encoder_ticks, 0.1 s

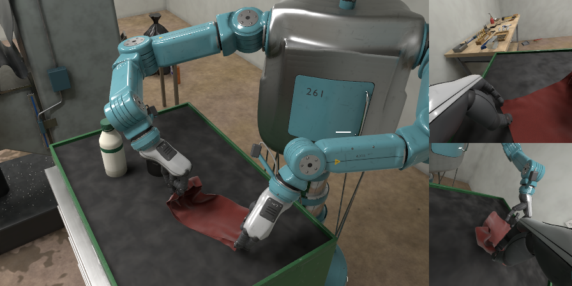R joints 64 69 -59 95 110 -71 -56, 451 -329 58, -1 0 -100, 27 96 0, 0, tips 14 37 125, 17 51 126, 6 45 63. L joints 81 -4 -86 67 57 -58 78, 518 -166 26, -22 -39 -89, -97 14 18, 16, tips 15 -26 124, 15 -68 125, 6 -44 72. Torso joints 359. Camera 1059 -100 687, -78 -18 -61, -23 97 0
2776,2839,1379,3130,3299,1245,1409,0,14,37,125,17,51,126,6,45,63,2968,2005,1065,2814,2702,1388,2936,16,15,-26,124,15,-68,125,6,-44,72,359

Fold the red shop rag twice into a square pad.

2776,2839,1379,3130,3299,1246,1409,0,16,52,120,19,38,121,6,45,63,2980,2017,1075,2831,2711,1372,2934,16,15,-25,124,15,-68,125,6,-45,73,359
